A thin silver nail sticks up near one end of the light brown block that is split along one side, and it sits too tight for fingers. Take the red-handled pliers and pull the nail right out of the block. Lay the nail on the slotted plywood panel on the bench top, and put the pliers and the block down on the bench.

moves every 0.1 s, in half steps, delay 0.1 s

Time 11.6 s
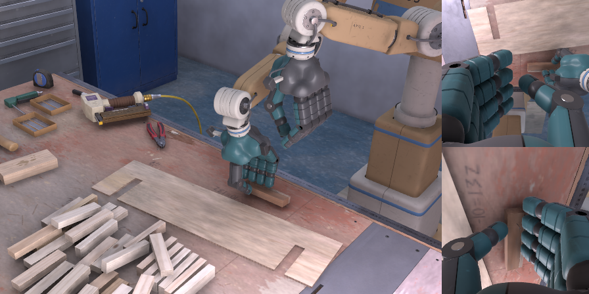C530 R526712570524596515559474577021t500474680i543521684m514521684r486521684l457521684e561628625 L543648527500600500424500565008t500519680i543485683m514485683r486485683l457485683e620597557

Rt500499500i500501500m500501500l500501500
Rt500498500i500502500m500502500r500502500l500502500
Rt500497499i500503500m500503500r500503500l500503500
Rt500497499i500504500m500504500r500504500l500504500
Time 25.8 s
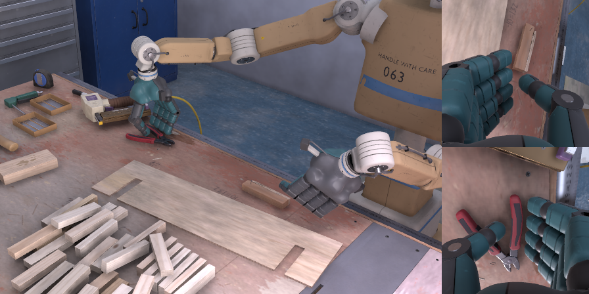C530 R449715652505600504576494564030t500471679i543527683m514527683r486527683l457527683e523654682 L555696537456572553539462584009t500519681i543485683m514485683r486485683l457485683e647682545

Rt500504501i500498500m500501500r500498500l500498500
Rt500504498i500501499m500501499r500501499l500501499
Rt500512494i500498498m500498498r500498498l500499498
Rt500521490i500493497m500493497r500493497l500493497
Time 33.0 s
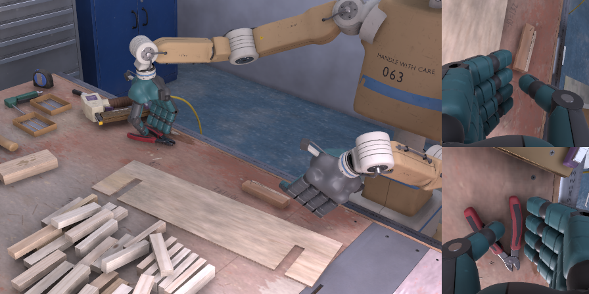C530 R448715652505600505572493569033t500469680i543527684m514527684r486527684l457527684e522654681 L555696537456572553540462584009t500519681i543485683m514485683r486485683l457485683e647682545

R507500502
hold
hold
Rt500505500i500494500m500494500r500494500l500494500
R507500502t500511500i500488500m500488500r500488500l500488500
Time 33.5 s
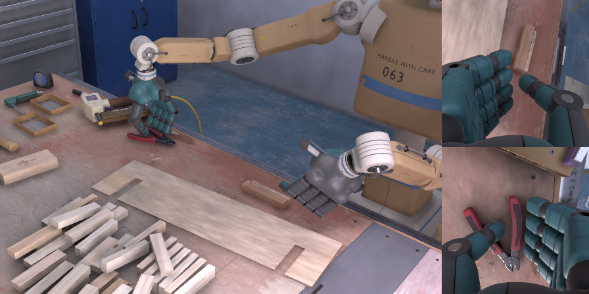C530 R448715652504600504572494569032t500469680i543527684m514527684r486527684l457527684e523654681 L555696537456572553540462584009t500519681i543485683m514485683r486485683l457485683e647682545

Rt500512500i500487500m500487500r500487500l500487500
Rt500511500i500494500m500494500r500494500l500498500
Rt500502500i500495500m500495500r500495500l500503500
Rt500508497i500496498m500496498r500496498l500496498
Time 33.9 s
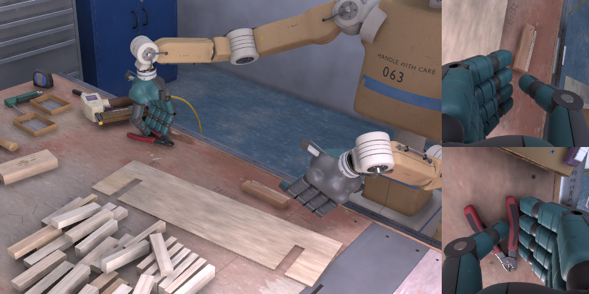C530 R448715652504600504572494569015t500477681i543518684m514518684r486518684l457518684e523654681 L555696537456572553540462584009t500519681i543485683m514485683r486485683l457485683e647682545

Rt500516492i500492496m500492496r500492496l500492496
Rt500522490i500490496m500490496r500490496l500490496
hold
Rt500522490i500490496m500490496r500490496l500490496
R507500502
hold
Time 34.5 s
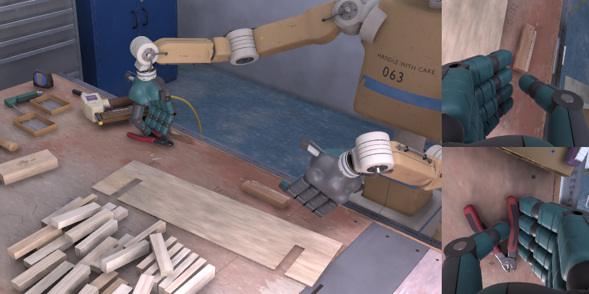C530 R448715652505600505572493569012t500478679i543516683m514516683r486516683l457516683e523654681 L555696537456572553540462584009t500519681i543485683m514485683r486485683l457485683e647682545

hold
R507502502
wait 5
R507496502
R507492502
R505488503
R504480501
R506472500
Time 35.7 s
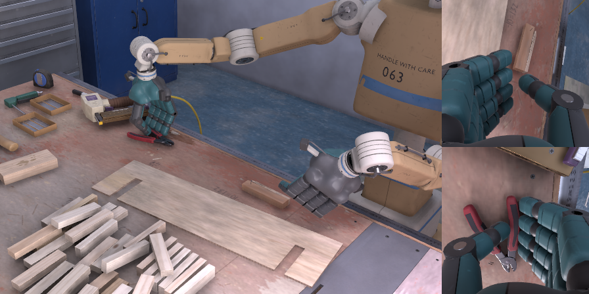C530 R448715652505600505572493569012t500478679i543516683m514516683r486516683l457516683e523654681 L555696537456572553540462584009t500519681i543485683m514485683r486485683l457485683e647682545

R506468500
R504476501
hold
hold
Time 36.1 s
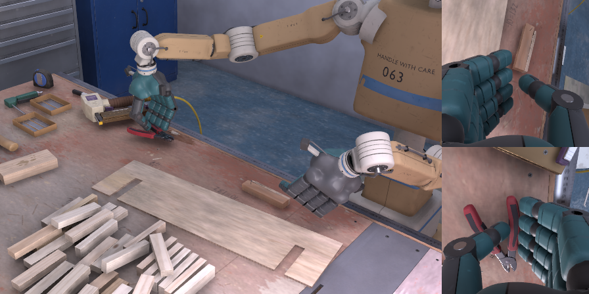C530 R449710652505600505572493569012t500478679i543516683m514516683r486516683l457516683e522652682 L555696537456572553540462584009t500519681i543485683m514485683r486485683l457485683e647682545

hold
R516494490499502498500
R528492478497504497500
R541492465497504497500
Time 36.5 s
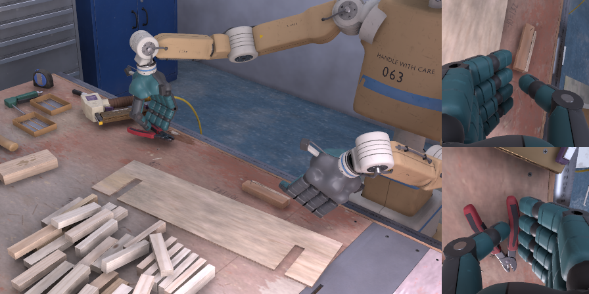C530 R449710651506600505573492568012t500478679i543516683m514516683r486516683l457516683e522653682 L555696537456572553539462584009t500519681i543485683m514485683r486485683l457485683e647682545

R549492456496504495500
R553494450494504494500
R553494450494504494500
R554492452496504493500
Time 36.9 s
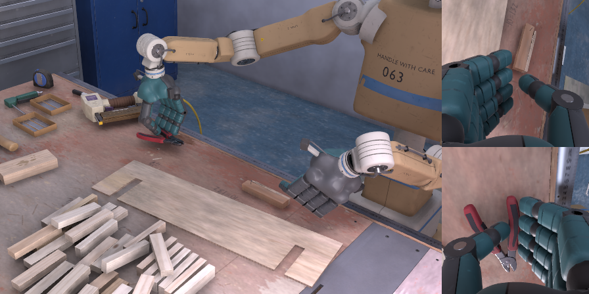C530 R459710642509600502574492566012t500478679i543516683m514516683r486516683l457516683e524656683 L555696537456572553540462584009t500519681i543485683m514485683r486485683l457485683e647682545

R553490450494504494500
R554494452494504494500i500493498m500493498r500493498l500493498
R550496456496504493500t500507497
R538496464496504495500t500488507i500507503m500507503r500507503l500507503
